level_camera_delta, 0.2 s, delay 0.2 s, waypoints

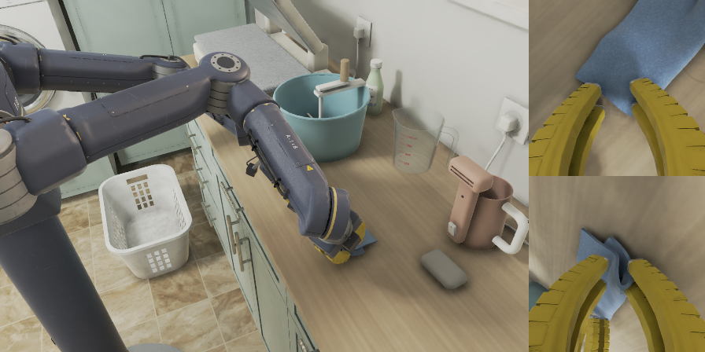R 123 708 632, 26 85 45, -68 50 -54, 21. L 59 716 794, 55 81 -18, -32 0 -95, 32. Camera 740, -5 63 78, 100 7 0

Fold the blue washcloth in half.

R493484492496504511510 L505487504500501500499
